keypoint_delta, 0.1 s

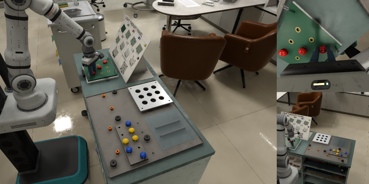R -275 738 1012, 1 100 0, -41 0 -91, 25. Base. Camera 781, 1 66 75, 100 -1 0

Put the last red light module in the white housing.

R500511499489500477510500523 B500500500
